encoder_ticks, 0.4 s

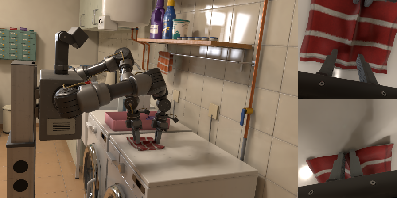R joints 107 -3 -119 73 -66 30 -13, 560 -27 864, -9 1 -100, 1 -100 -1, 11. L joints 119 -9 -118 110 -55 6 28, 444 -25 877, 20 0 -98, 1 -100 0, 42. Torso joints 636. Base. Camera -46 -1429 1375, 35 92 -18, 94 -34 8
3264,2011,691,2879,1292,2385,1894,11,3404,1941,706,3300,1418,2120,2361,42,636,0,0,2048

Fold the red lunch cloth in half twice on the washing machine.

3262,2011,691,2878,1293,2384,1894,8,3403,1941,706,3300,1418,2120,2361,42,636,0,0,2048
